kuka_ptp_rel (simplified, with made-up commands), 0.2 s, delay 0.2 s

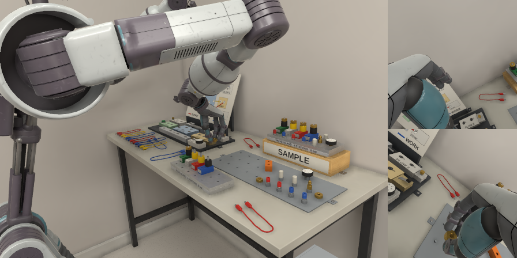R joints 116 23 -123 113 -136 65 -74, 660 27 973, 4 -2 -100, 100 3 4, 15, tips 22 40 154, 34 75 155, 9 76 154. L joints 91 35 -45 102 52 -105 45, 752 159 1325, 0 0 -100, -100 0 0, 119, tips 22 14 152, 30 -130 154, 6 -130 154. Torso joints 534. Camera -126 -869 1372, 58 76 -29, 78 -62 -7

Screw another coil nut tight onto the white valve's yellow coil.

R: PTP_REL {A1 4.00, A2 0.14, A3 -5.78, A4 0.81, A5 -0.08, A6 -17.41, A7 -14.70}
R: GRIP(0.2)
L: PTP_REL {A1 -0.17, A2 0.10, A3 0.01, A4 0.05, A5 0.03, A6 0.08, A7 0.00}
